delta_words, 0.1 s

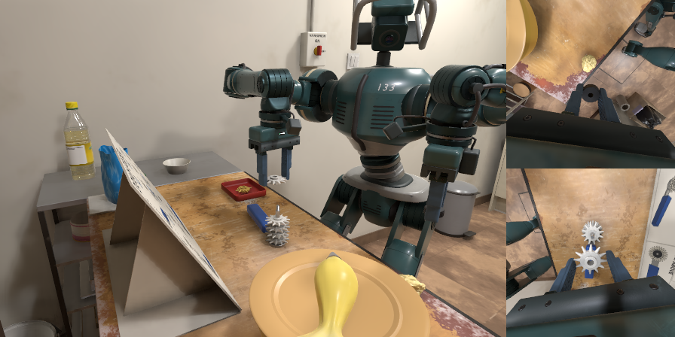R 48 257 703, 1 100 0, -81 1 -59, 56. L 311 247 508, 0 100 1, 60 0 80, 28. Base. Camera 414, 0 32 95, 100 0 0

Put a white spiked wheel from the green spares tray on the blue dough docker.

R right 0 close 5 L up 1 away 1 tipaway 0 close 28 B505512491
